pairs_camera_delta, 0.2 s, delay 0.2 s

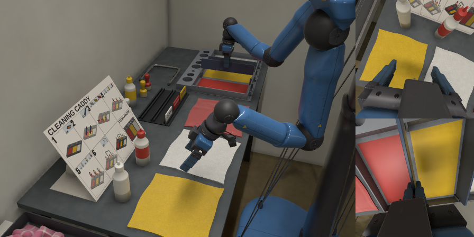R 269 -295 1843, 0 83 55, 32 -52 79, 10. L 33 128 1115, -49 66 56, 19 -55 81, 94. Base. Camera 1708, 0 -83 -56

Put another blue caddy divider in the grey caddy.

R: position x=+0 y=+10 z=+5 grip=-10 | L: position x=+0 y=+0 z=+0 | base forward=+0 left=+0 turn_left=+0.0
